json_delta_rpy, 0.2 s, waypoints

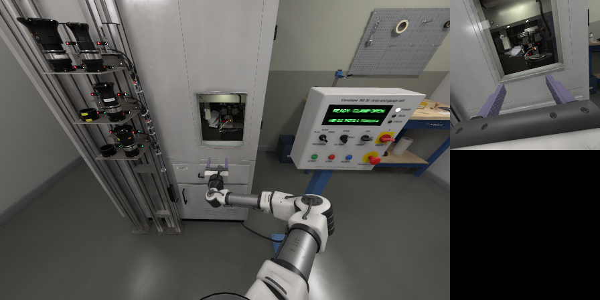R 889 39 119, 99 -2 10, -2 -100 -2, 79. Base. Head 0 34. Camera 258 0 620, 82 0 -57, 0 -100 0

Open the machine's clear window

{"arm": {"position": {"x": 45.0, "y": -7.8, "z": -17.8}, "rotation": {"roll": 0.0, "pitch": 0.5, "yaw": 0.0}, "grip": 0.42}, "base": {"forward": 0.0, "left": 0.1, "turn_left": 0.0}}
